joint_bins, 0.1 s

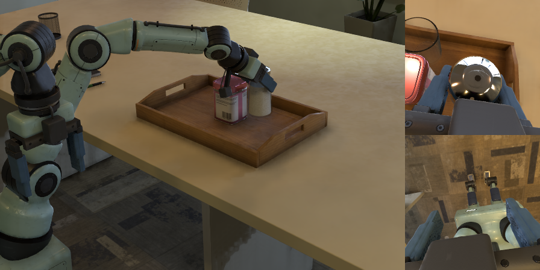R joints -66 27 -26 57 -8 107 38, 294 42 245, 0 0 -100, 0 -100 0, 94. L joints 94 5 37 77 -42 40 49, 161 761 148, 2 73 -68, 100 -3 0, 60. Torso joints 310. Camera 1078 -377 747, -63 63 -46, 72 70 -3

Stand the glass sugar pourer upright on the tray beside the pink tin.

128 128 128 127 128 129 128 255 136 129 136 132 123 125 133 145 128
